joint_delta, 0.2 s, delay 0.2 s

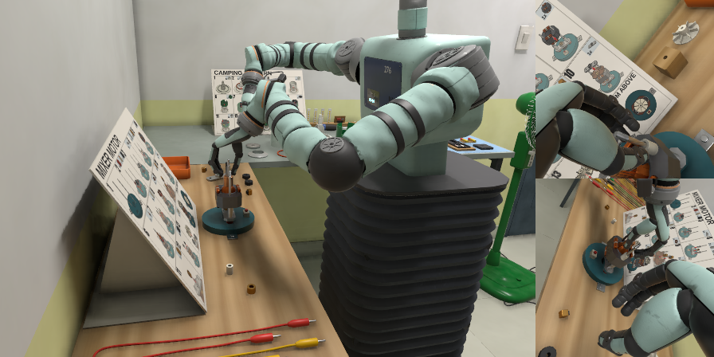R joints 52 82 -41 132 106 -63 16, 395 -185 187, 0 0 -100, 47 88 0, 26, tips 13 20 105, 20 58 106, 6 58 105. L joints 65 30 -57 111 69 -114 108, 484 6 125, 0 -1 -100, -99 14 0, 17, tips 13 -25 105, 21 -54 106, 5 -54 106. Torso joints 230. Base. Camera 587 888 452, -21 -91 -36, -98 21 4

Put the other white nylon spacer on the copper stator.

Rt500500500 L547509527515589436542501t500500500i500500500m500499500
